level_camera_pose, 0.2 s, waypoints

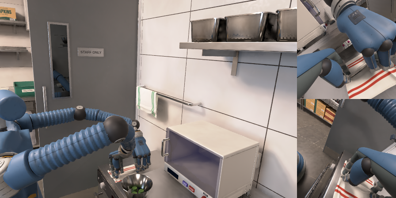R -187 831 1244, 0 100 0, -50 0 87, 0, tips 25 63 198, 37 87 200, 7 84 200, -22 81 194. L -37 831 1323, -1 100 0, -50 -1 87, 0, tips 27 -62 198, 37 -86 200, 7 -80 199, -22 -81 194. Camera 859, 1 23 97, 100 -4 0
R453708561500600500450500587000t500500500i500500500m500500500r500500500 L491708581499600500450499587000t500500500i500500500m500500500r500500500

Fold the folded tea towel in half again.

R453704561500600499450501586000t505532487i499482493m501491496 L491704581500600501450499587000t503470488i499519493m501508496
